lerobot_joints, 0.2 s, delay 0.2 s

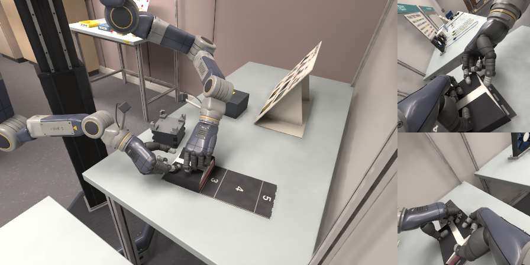R joints -33 9 -14 90 -13 -38 100, 449 175 57, 17 88 -43, 94 -28 -20, 27, tips 15 18 125, 15 75 125, 6 44 74, -10 41 66, -21 39 60. L joints 66 64 -94 86 91 -55 -46, 490 221 36, 1 -2 -100, -51 86 -3, 21, tips 17 -22 106, 17 -73 108, 6 -44 74, -10 -40 66, -21 -39 60. Torso joints 612. Base. Camera 904 -73 527, -65 48 -58, 58 82 3
{"right_j1.pos": -33.2, "right_j2.pos": 8.7, "right_j3.pos": -14.3, "right_j4.pos": 90.1, "right_j5.pos": -12.6, "right_j6.pos": -37.7, "right_j7.pos": 100.1, "right_grip.pos": 28, "right_thumb_x.pos": 14.8, "right_thumb_y.pos": 17.6, "right_thumb_z.pos": 124.6, "right_index_x.pos": 15.2, "right_index_y.pos": 75.4, "right_index_z.pos": 125.5, "right_middle_x.pos": 6.3, "right_middle_y.pos": 43.5, "right_middle_z.pos": 74.0, "right_ring_x.pos": -10.2, "right_ring_y.pos": 40.6, "right_ring_z.pos": 66.2, "right_little_x.pos": -21.4, "right_little_y.pos": 39.2, "right_little_z.pos": 59.8, "left_j1.pos": 65.7, "left_j2.pos": 63.8, "left_j3.pos": -94.4, "left_j4.pos": 86.3, "left_j5.pos": 90.9, "left_j6.pos": -55.0, "left_j7.pos": -46.1, "left_grip.pos": 22, "left_thumb_x.pos": 16.6, "left_thumb_y.pos": -22.4, "left_thumb_z.pos": 105.7, "left_index_x.pos": 16.8, "left_index_y.pos": -72.5, "left_index_z.pos": 107.6, "left_middle_x.pos": 6.4, "left_middle_y.pos": -43.7, "left_middle_z.pos": 74.5, "left_ring_x.pos": -10.0, "left_ring_y.pos": -40.3, "left_ring_z.pos": 66.4, "left_little_x.pos": -21.0, "left_little_y.pos": -39.1, "left_little_z.pos": 59.6, "t1.pos": 611.7, "forward.pos": 0.0, "left.pos": 0.0, "turn_left.pos": 0.0}

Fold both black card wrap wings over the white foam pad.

{"right_j1.pos": -40.9, "right_j2.pos": 10.7, "right_j3.pos": -15.2, "right_j4.pos": 88.5, "right_j5.pos": -35.2, "right_j6.pos": -45.7, "right_j7.pos": 123.7, "right_grip.pos": 41, "right_thumb_x.pos": 14.8, "right_thumb_y.pos": 12.6, "right_thumb_z.pos": 124.5, "right_index_x.pos": 12.1, "right_index_y.pos": 90.0, "right_index_z.pos": 124.5, "right_middle_x.pos": 6.3, "right_middle_y.pos": 43.6, "right_middle_z.pos": 74.2, "right_ring_x.pos": -10.2, "right_ring_y.pos": 39.7, "right_ring_z.pos": 66.3, "right_little_x.pos": -21.0, "right_little_y.pos": 39.3, "right_little_z.pos": 59.4, "left_j1.pos": 64.7, "left_j2.pos": 64.9, "left_j3.pos": -95.4, "left_j4.pos": 85.7, "left_j5.pos": 91.2, "left_j6.pos": -54.6, "left_j7.pos": -45.3, "left_grip.pos": 21, "left_thumb_x.pos": 16.9, "left_thumb_y.pos": -22.7, "left_thumb_z.pos": 106.0, "left_index_x.pos": 16.8, "left_index_y.pos": -73.1, "left_index_z.pos": 107.4, "left_middle_x.pos": 6.4, "left_middle_y.pos": -43.7, "left_middle_z.pos": 74.6, "left_ring_x.pos": -9.4, "left_ring_y.pos": -40.3, "left_ring_z.pos": 66.1, "left_little_x.pos": -21.0, "left_little_y.pos": -38.9, "left_little_z.pos": 59.5, "t1.pos": 611.5, "forward.pos": 0.0, "left.pos": 0.1, "turn_left.pos": 0.0}
